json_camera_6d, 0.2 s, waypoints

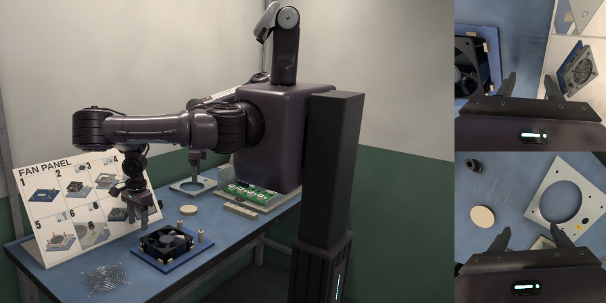R -131 102 1449, -2 96 28, 4 -28 96, 80. L -300 242 1167, -2 96 29, -77 -20 60, 57. Base. Camera 622, 3 -96 -29
{"right": {"position": [-0.131, 0.102, 1.449], "rotation": [-0.999, -0.030, 0.035, 0.042, -0.284, 0.958], "gripper": 0.080}, "left": {"position": [-0.300, 0.242, 1.167], "rotation": [-0.634, 0.213, -0.743, -0.773, -0.200, 0.602], "gripper": 0.057}, "base": [0.000, 0.000, 0.000]}

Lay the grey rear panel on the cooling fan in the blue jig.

{"right": {"position": [-0.123, 0.098, 1.496], "rotation": [-0.974, -0.087, 0.207, 0.223, -0.278, 0.934], "gripper": 0.080}, "left": {"position": [-0.299, 0.241, 1.167], "rotation": [-0.634, 0.212, -0.743, -0.773, -0.201, 0.602], "gripper": 0.097}, "base": [0.000, 0.000, 0.000]}
